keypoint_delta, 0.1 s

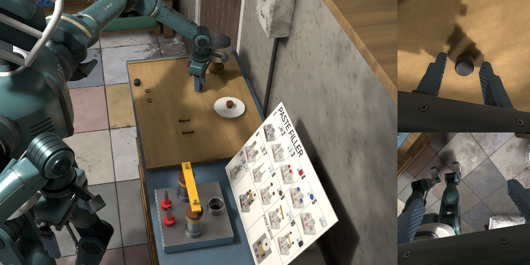R -227 838 567, 0 100 0, -30 0 -95, 110. L 41 1197 1449, -1 100 1, -33 0 -94, 44. Base. Camera 1227, 2 71 71, 100 -3 0

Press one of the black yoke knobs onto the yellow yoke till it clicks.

R500500500 L500499500500501500500501500
